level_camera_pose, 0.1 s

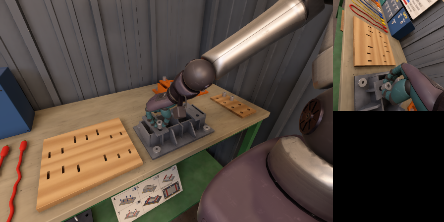R -25 342 425, 3 97 22, -97 -2 24, 13, tips 15 28 124, 24 56 125, 6 57 125, -10 43 56, -22 42 51. Base. Camera 434, 0 56 83, 100 -1 0
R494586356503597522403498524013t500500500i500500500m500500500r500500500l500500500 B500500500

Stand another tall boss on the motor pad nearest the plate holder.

R494587356503597522403498524000t501513497i498493497m500494498l501500500
